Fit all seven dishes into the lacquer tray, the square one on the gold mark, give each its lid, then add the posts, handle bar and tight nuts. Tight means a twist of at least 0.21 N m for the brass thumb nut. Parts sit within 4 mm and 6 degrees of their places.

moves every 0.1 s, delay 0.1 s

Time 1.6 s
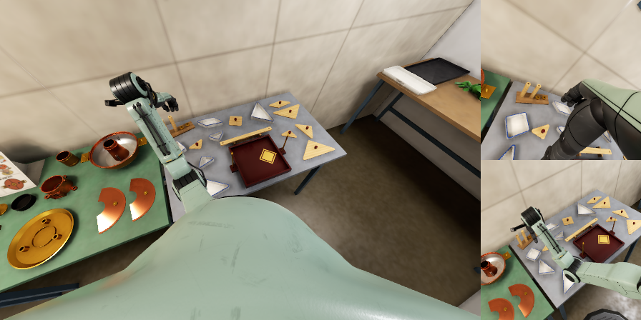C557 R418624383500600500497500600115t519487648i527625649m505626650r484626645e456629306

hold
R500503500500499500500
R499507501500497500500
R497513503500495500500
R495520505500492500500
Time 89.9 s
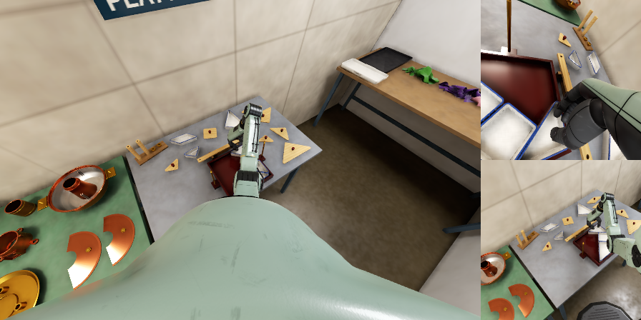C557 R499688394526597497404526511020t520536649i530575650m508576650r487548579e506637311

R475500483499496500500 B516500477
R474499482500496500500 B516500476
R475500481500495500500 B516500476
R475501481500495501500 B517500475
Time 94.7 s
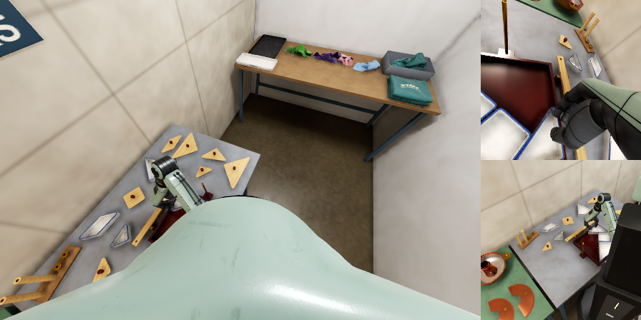C557 R419689314523596513415527454020t520536649i530575650m508576650r487548579e483659264

R484500518500495500500
R478500524500494499500
R473500529501492500500
R471500532501491500500
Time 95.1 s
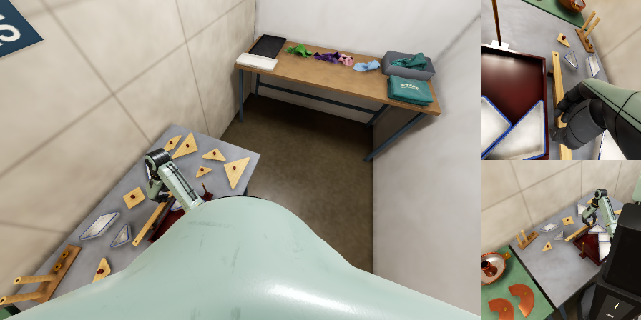C557 R411689323523596514419527447020t520536649i530575650m508576650r487548579e475655272

R470501533501490500500
R471501531501487500500
R474502528501485500500
R480502523500484501500
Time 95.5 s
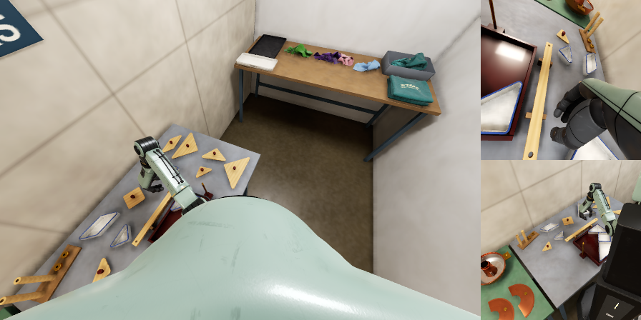C557 R399690336522596518429528436020t520536649i530575650m508576650r487548579e463646286

R486503519500483501500
R491502515501483501500
R493500511501483501500
R494500509500483501500
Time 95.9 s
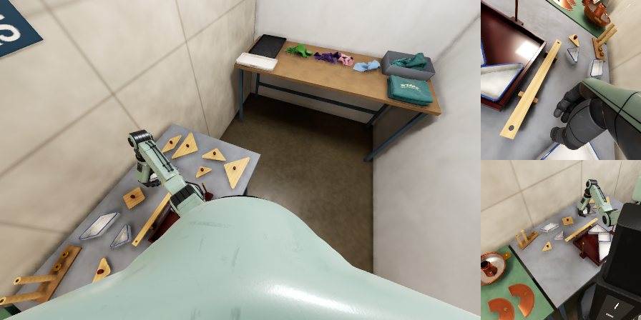C557 R391691345516596523449528418020t520536649i530575650m508576650r487548579e454636295

R494501508500483500500
R494501507500484500500
R495501506500484500500
R495501506500483500500
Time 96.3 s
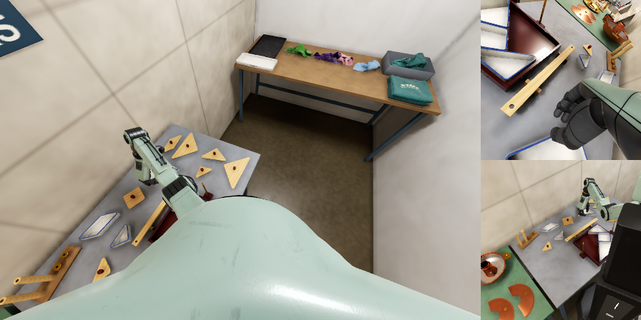C557 R388691348509596526472528408020t520536649i530575650m508576650r487548579e449629299

R496501506501483500500
R496501506500483500500
R496502505500484500500
R496501504500484500500
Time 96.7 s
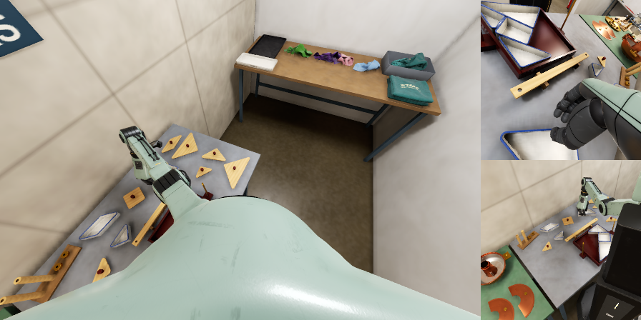C557 R386692351502596528497528404020t520536649i530575650m508576650r487548579e443623303

R498502502500483500500
R500502501500483500500
R501503500500484500500
R501503500500485500500
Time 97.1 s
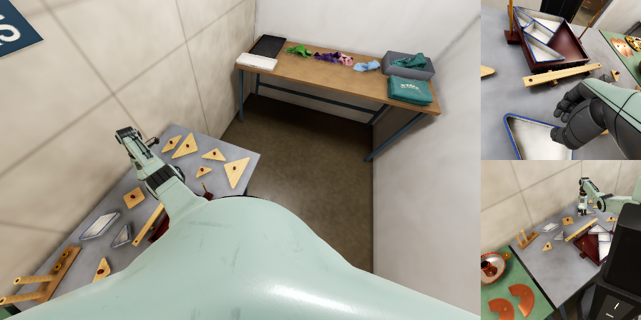C557 R385693351495596527521528406020t520536649i530575650m508576650r487548579e440617304

R502503500501486500500
R501502500500488500500
R501502500500491500500
R500501500500494500500
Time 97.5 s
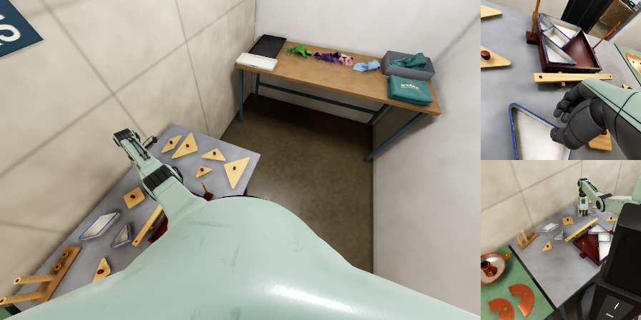C557 R385694351489596525539528412020t520536649i530575650m508576650r487548579e438617304

R501501500500496499500
hold
hold
hold
R499503499
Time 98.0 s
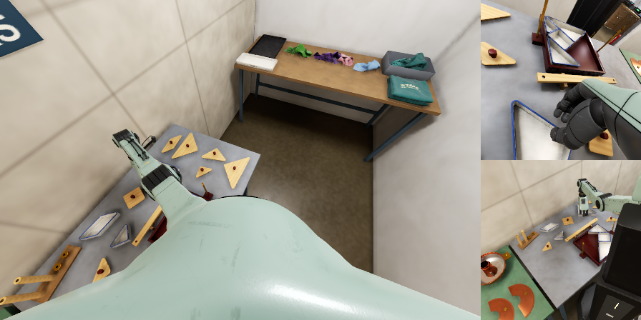C557 R385695351488596525544527414020t520536649i530575650m508576650r487548579e438616303

R499507500
R500510501
R500511502
R500512502
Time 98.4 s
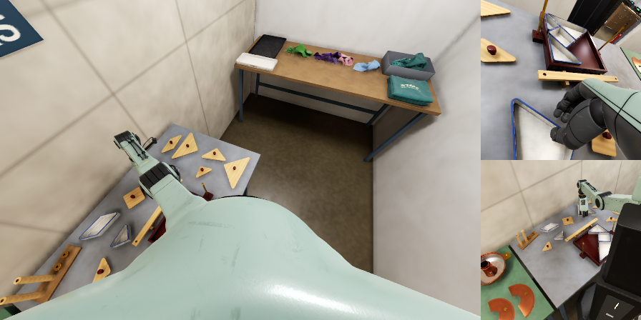C557 R385698351489596525544527414020t520536649i530575650m508576650r487548579e437614304

R499510502
R499509501
R499507501e491474509
R500503500e494484505
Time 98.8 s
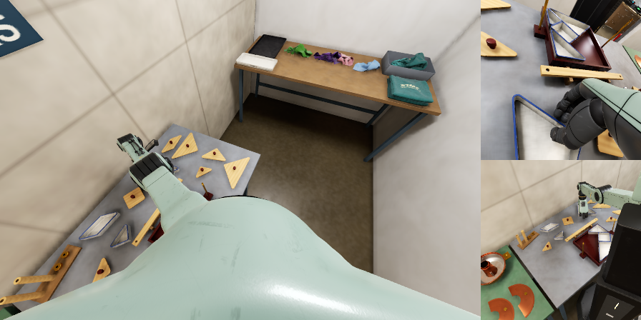C557 R385703351489596525544528414020t520536649i530575650m508576650r487548579e433606308

Re499494502
hold
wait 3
Rt500503500i500496500m500496500
Rt500505500i500495500m500495500
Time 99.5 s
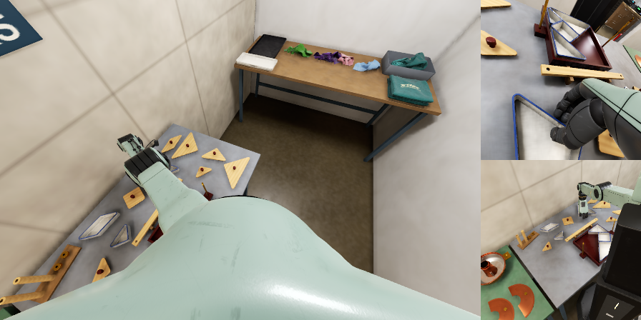C557 R385703351488596525544528414020t520536649i530575650m508576650r487548579e432601309

Ri500494500m500495500
Rt500504500i500494500m500495500
Rt500504500i500494500m500495500
Rt500504500i500494500m500495500
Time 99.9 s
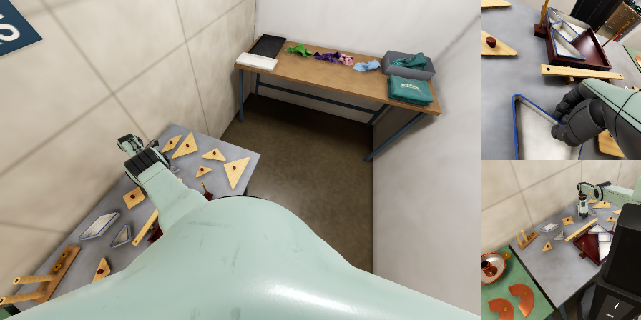C557 R385703351488596525544528414009t520541649i531569650m508570650r487548579e432601309

Rt499504500i500495500m500494500
Rt499504500i500499499
Rt501512496i498493497m500495497r500500499
Rt503525489i497487494m499490493r500500497
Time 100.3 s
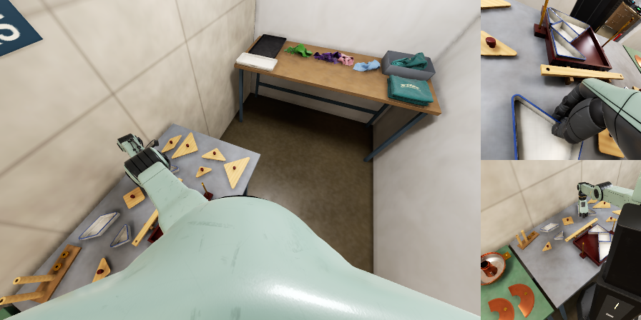C557 R385703351488596525544528414002t520544649i531564651m508565651r487548579e432601309

Rt504534483i496482492m499485490r500500496
Rt504533484
Rr500500497
Rm495485492r500500497
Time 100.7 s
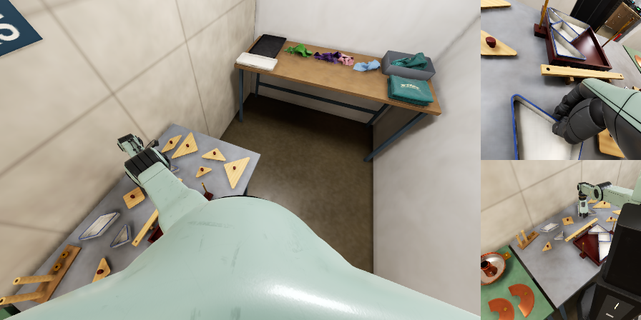C557 R385703351489596525544527414000t520546648i531563650m511564649r487548576e432601309

Rr500500497
Rt504533485r500501497
R499499501r500501497e501501499
R498497501501500501500e505515494
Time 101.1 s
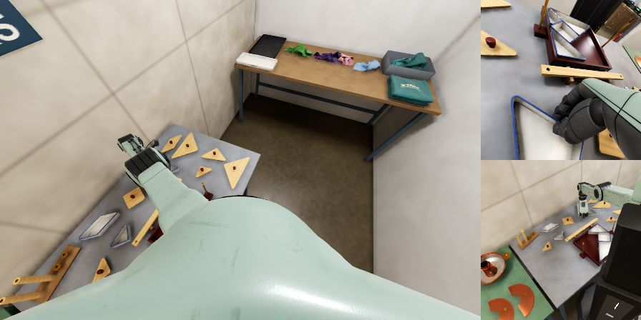C557 R385703351489596525544527414000t519546648i531563650m506564649r487549572e432601309

R499494500r500501497e511529489
R500490499e513534486
R500483499502500501500e512532486
R499476499503501501500t505534484m501486492r500502499
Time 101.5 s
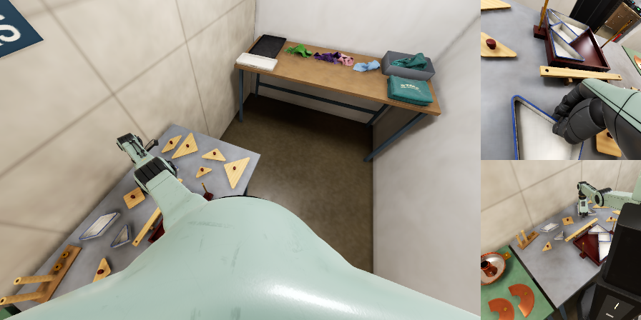C557 R385701351488596525544528414000t519546648i531563650m506563649r487550568e436611306

R499471499503504501500
R499474497503508501500
R501485496502512501500
R502495494501515500500
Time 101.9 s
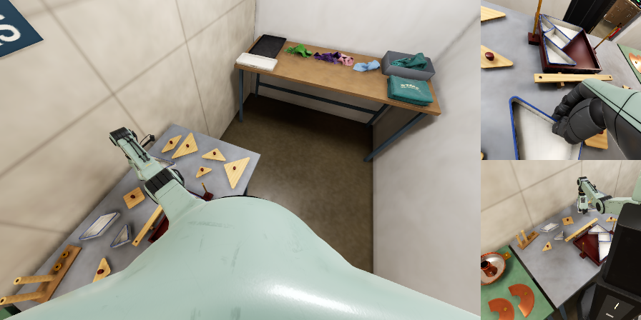C557 R384690351488595529538531413000t520546648i531562649m511564649r487552567e439620301

R502498494500516500500
R502499494500515500500
R501499494501515500500
R500498494501516501500
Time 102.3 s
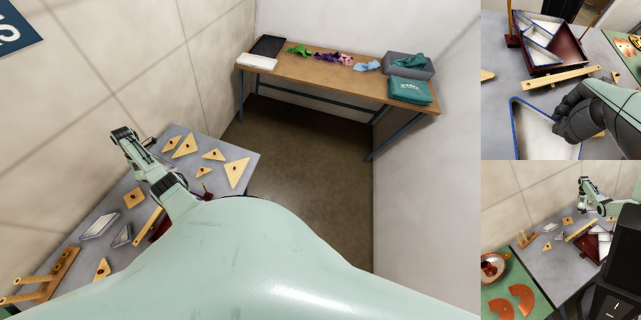C557 R385689348496595531517531407000t520546648i531562649m511564649r487552567e442624300

R501498494500516501500
R502498495501516500500t506534484i496485494m495485492
R501498495501515500500
R501499494500515500500
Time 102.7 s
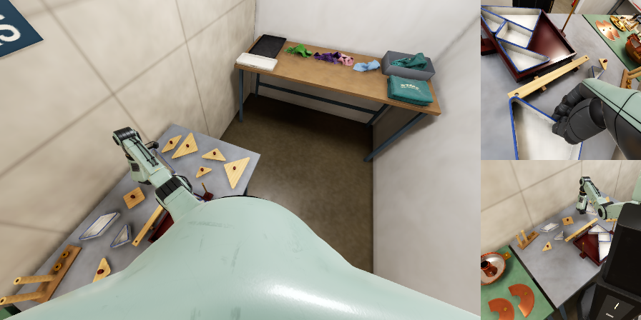C557 R386688347503595532493532405000t520546648i531562650m510564649r487552567e445628298

R501498495501516500500m501487493
R501498494501516500500
R501498494501515501500
R501497495501515501500
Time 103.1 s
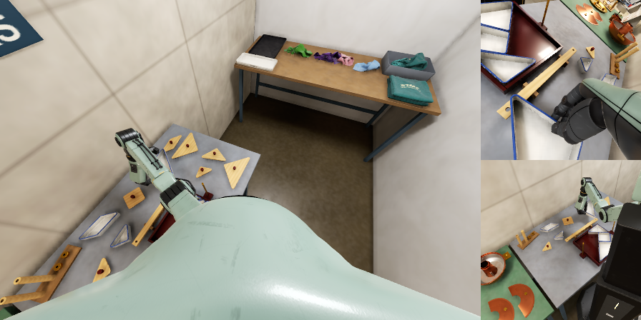C557 R387688344511595530471532410000t522545648i533562650m509563649r487552567e448631296

R501497495500516500500
R501497495500516500500
R501498494501515500500
R501498494501515500500
